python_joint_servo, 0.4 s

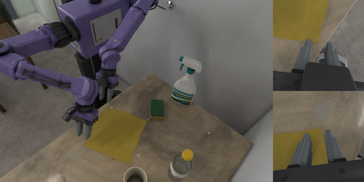R joints 142 69 32 115 47 98 75, 484 -423 72, 19 -38 -90, -90 -43 0, 28. L joints 126 -18 62 84 -45 -44 36, 397 -244 72, 18 -38 -91, -90 -43 0, 28. Torso joints 750. Camera 867 -504 755, -45 45 -77, 70 72 1
right.servo_j([2.481, 1.196, 0.557, 2.004, 0.827, 1.708, 1.310])
right.gripper.move(0.028)
left.servo_j([2.202, -0.312, 1.088, 1.470, -0.790, -0.775, 0.622])
left.gripper.move(0.028)
torso.move(0.750)

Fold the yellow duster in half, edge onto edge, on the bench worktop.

right.servo_j([2.437, 1.201, 0.555, 1.978, 0.821, 1.659, 1.328])
left.servo_j([2.134, -0.344, 1.080, 1.411, -0.837, -0.784, 0.634])
